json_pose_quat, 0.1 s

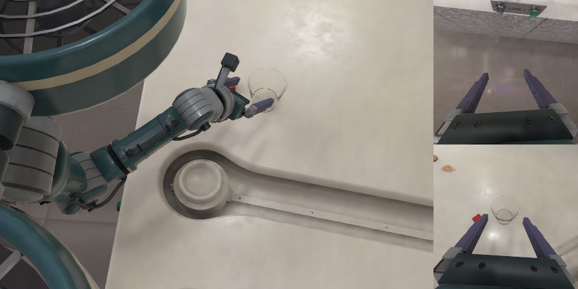R 376 -452 119, 64 -46 -62, -58 -81 0, 80. L 242 13 92, 0 -12 -99, -98 -18 2, 80. Camera -151 -418 829, 48 4 -87, 6 -100 -1
{"right": {"position": [0.376, -0.452, 0.119], "rotation": [0.133, 0.856, -0.275, 0.418], "gripper": 0.080}, "left": {"position": [0.242, 0.013, 0.092], "rotation": [0.048, 0.766, -0.640, 0.040], "gripper": 0.080}}

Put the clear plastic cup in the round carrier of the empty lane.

{"right": {"position": [0.376, -0.452, 0.102]}, "left": {"position": [0.242, 0.013, 0.075]}}
